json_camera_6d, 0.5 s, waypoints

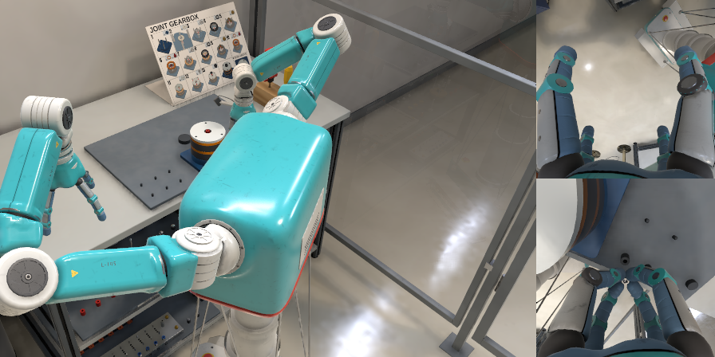R -86 -145 1747, -7 76 64, 89 -24 38, 8, tips 0 -9 122, 9 0 122, 0 12 122, -12 0 122. L -397 55 1058, -6 77 64, 33 -59 74, 126, tips 0 73 123, 73 0 123, 0 -73 123, -73 0 123. Base. Camera 1947, 6 -77 -64
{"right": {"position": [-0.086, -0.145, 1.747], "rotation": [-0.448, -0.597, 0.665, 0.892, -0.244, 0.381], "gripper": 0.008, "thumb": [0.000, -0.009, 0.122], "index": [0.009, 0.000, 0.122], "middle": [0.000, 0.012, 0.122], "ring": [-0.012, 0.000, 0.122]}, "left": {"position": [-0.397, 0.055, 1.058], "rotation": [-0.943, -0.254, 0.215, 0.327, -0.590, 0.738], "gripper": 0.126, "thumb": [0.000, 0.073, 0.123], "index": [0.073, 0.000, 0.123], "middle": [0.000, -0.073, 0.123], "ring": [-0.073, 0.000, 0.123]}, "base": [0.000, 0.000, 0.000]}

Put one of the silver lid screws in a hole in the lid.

{"right": {"position": [-0.103, -0.210, 1.693], "rotation": [-0.448, -0.596, 0.667, 0.892, -0.245, 0.381], "gripper": 0.000, "thumb": [0.000, -0.009, 0.121], "index": [0.007, 0.000, 0.120], "middle": [0.000, 0.007, 0.120], "ring": [-0.007, 0.000, 0.120]}, "left": {"position": [-0.397, 0.055, 1.058], "rotation": [-0.943, -0.255, 0.214, 0.327, -0.590, 0.738], "gripper": 0.126, "thumb": [0.000, 0.073, 0.123], "index": [0.073, 0.000, 0.123], "middle": [0.000, -0.073, 0.123], "ring": [-0.073, 0.000, 0.123]}, "base": [0.000, 0.000, -0.001]}
